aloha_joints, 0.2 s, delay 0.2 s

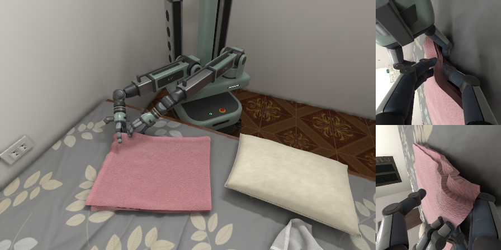R joints 71 90 68 57 -63 107, 415 -681 44, 86 -20 -47, -46 11 -88, 47, tips 0 -33 146, 12 32 147, -12 32 147. L joints -63 90 231 29 -30 -33, 390 -624 47, 18 -88 -44, -8 43 -90, 2, tips 0 10 146, 12 -8 148, -12 -11 146. Torso joints 83. Camera 1068 -612 775, -63 28 -73, 39 92 1
[-1.096, 1.567, 0.231, 0.512, -0.528, -0.579, 0.02, 0.000, 0.010, 0.146, 0.012, -0.008, 0.148, -0.012, -0.011, 0.146, 1.245, 1.577, 0.068, 1.003, -1.092, 1.862, 0.38, 0.000, -0.033, 0.146, 0.012, 0.032, 0.147, -0.012, 0.032, 0.147, 0.083]

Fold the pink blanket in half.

[-1.069, 1.521, 0.224, 0.878, -0.367, -0.926, 0.00, 0.000, -0.020, 0.128, 0.012, 0.017, 0.134, -0.012, 0.008, 0.137, 1.247, 1.563, 0.068, 1.019, -1.086, 1.845, 0.42, 0.000, -0.033, 0.146, 0.012, 0.037, 0.147, -0.012, 0.038, 0.147, 0.083]
